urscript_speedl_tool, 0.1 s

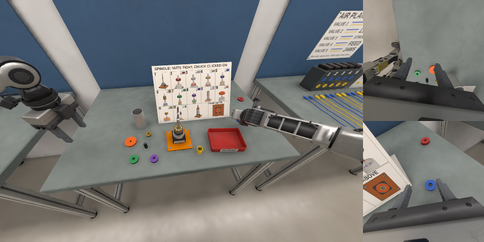R 321 455 483, 20 65 74, 96 0 -26, 64. L -371 329 267, 0 100 0, 10 0 99, 58. Base. Head 0 46. Camera 509, 0 72 70, 100 0 0

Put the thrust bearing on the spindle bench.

speedl(in_tool([-0.039, -0.160, -0.187, 0.20, 0.00, -0.16]), a=5) # right
rq_move(107) # right
speedl(in_tool([0.000, 0.000, 0.000, 0.00, 0.00, 0.00]), a=5) # left
rq_move(121) # left
set_base([0.000, 0.000, 0.00])
set_head([0.00, 0.00])
